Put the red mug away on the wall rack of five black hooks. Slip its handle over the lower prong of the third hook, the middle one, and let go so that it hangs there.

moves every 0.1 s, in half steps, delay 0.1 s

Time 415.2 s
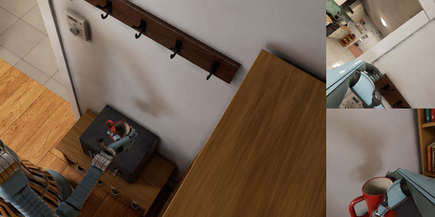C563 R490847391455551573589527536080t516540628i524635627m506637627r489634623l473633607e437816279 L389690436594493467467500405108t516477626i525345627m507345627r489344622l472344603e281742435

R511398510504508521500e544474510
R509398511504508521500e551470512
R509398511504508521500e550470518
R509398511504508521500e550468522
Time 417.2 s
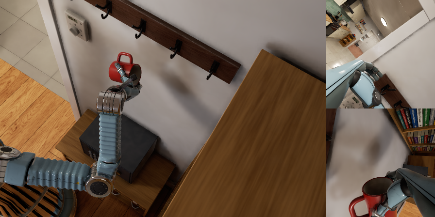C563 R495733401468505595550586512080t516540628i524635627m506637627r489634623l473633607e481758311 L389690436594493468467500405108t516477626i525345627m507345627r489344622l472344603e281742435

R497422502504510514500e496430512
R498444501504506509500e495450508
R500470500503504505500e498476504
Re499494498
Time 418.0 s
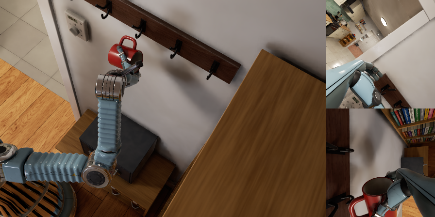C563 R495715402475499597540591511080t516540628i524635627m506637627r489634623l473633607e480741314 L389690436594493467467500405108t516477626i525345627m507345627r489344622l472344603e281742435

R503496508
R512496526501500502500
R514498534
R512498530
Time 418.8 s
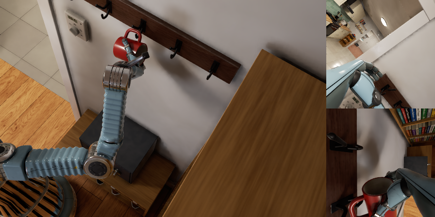C563 R500715410475499597540591512080t516540628i524635627m505637628r488633623l473633607e480741321 L389690436594493467467500405108t516477626i525345627m507345627r489344622l472344603e281742435

R506512510503500498500
R506518513507500493500
R506522513513500487500
R508522512518500484500
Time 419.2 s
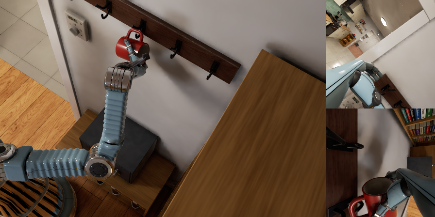C563 R501719413475496597543589515080t516540628i524635627m505637628r488633623l473633607e481744320 L389690436594493467467500405108t516477626i525345627m507345627r489344622l472344603e281742435

R508522512520500480500
R508520512522500479500
R504512509516498485500
R500504504507498493500
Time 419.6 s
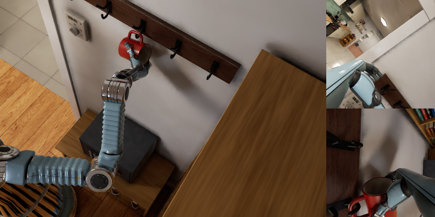C563 R503723416473485595556578528080t516540628i524635627m505637628r488633623l473633607e481754313 L389690436594493467467500406108t516477626i525345627m507345627r489344622l472344603e281742435

hold
hold
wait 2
Rt500509500i500489501m501493500
Rt500503500i500496500m500498500r500499500
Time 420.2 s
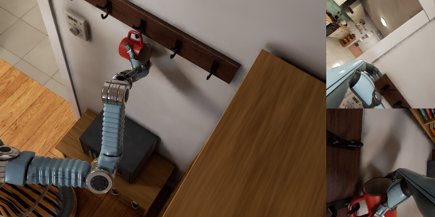C563 R503723416472484595557577530080t516539628i524635628m506637628r488633623l473633607e481756313 L389690436594493467467500405108t516477626i525345627m507345627r489344622l472344603e281742435

Rt500500501i500501500m500501500r500501500l500501500
Rt500499501i500503500m499503500r500503500l500504500
Rt500497500i500504500m500504500r500505500l500506500
Rt500487498i500514500m500511499r500515499l500517500
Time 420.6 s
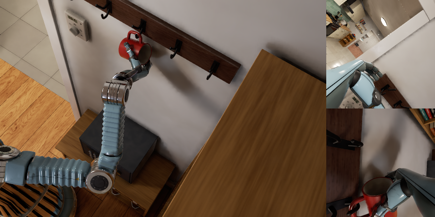C563 R503723416472484595557577530086t516538629i524639627m505642628r488638623l472637607e481756313 L389690436594493467467500405108t516477626i525345627m507345627r489344622l472344603e281742435

Rt500487498i500516499m501513499r500515499l499520496
Rt500494498i500509499m501510499r500511499l500509497
Rt500499499i500501500m501503500r500503500l501500500
Ri500498500m500498500
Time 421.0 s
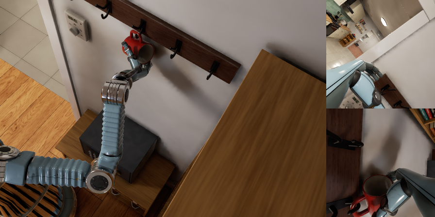C563 R503723416472484595557576530108t516527627i525653627m506654627r488653622l472653606e481756313 L389690436594493467467500405108t516477626i525345627m507345627r489344622l472344603e281742435

hold
Rm500498500
R499500498i500499501
Rt500499500
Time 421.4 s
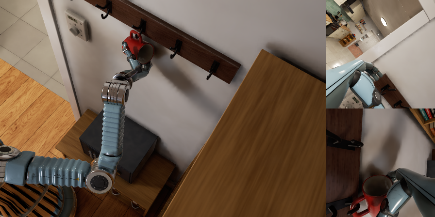C563 R503723416472484595557577530108t516527626i524652627m506652627r488652622l473652607e481756313 L389690436594493467467500405108t516477626i525345627m507345627r489344622l472344603e281742435

hold
hold
R506502477t500496500i501504500m500503500r500504500l499504496
R512508452
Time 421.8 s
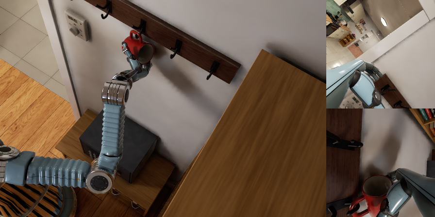C563 R504724415472484595557577530108t516526627i525653628m506653627r488653622l473652606e481757311 L389690436594493467467500405108t516477626i525345627m507345627r489344622l472344603e281742435

R515510438l499504497
R515508435
R507508434
R497508428
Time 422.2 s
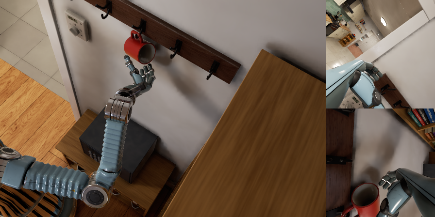C563 R506726400472483595557576530108t516523627i525656627m506655627r488656622l472655604e478760299 L389690436594493467467500406108t516477626i525345627m507345627r489344622l472344603e281743435

R487506420
R481506419
R481504434
R484502453
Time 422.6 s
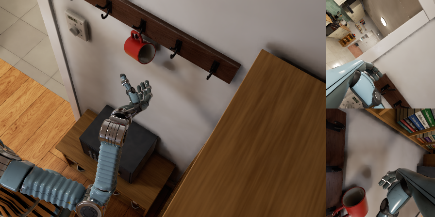C563 R504727385473483595557576530108t516523627i525656627m506655627r488656622l472655604e476766292 L389690436594493467467500406108t516477626i525345627m507345627r489344622l472344603e281743435

R491502475
hold
R500500500500500500500
hold
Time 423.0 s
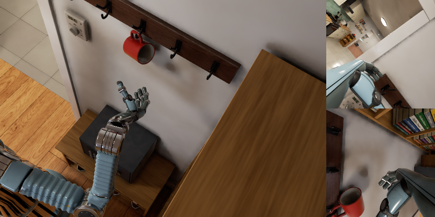C563 R502727380473484595557576530108t516523627i525656627m506655627r488656622l472655604e474769290 L389690436594493467467500405108t516477626i525345627m507345627r489344622l472344603e281742435

hold
hold
hold
hold
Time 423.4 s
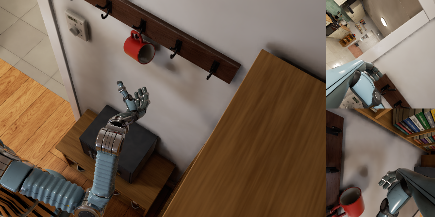C563 R502727380473484595557576530108t516523627i525656627m506655627r488656622l472655604e474769290 L389690436594493467467500405108t516477626i525345627m507345627r489344622l472344603e281742435

hold
hold
hold
hold
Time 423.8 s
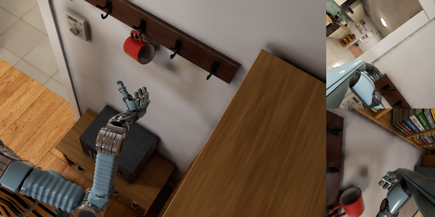C563 R502727380473484595557576530108t516523627i525656627m506655627r488656622l472655604e474769290 L389690436594493467467500405108t516477626i525345627m507345627r489344622l472344603e281742435

hold
hold
hold
hold
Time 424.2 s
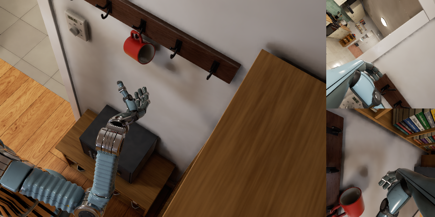C563 R502727380473484595557576530108t516523627i525656627m506655627r488656622l472655604e474769290 L389690436594493467467500405108t516477626i525345627m507345627r489344622l472344603e281742435

done
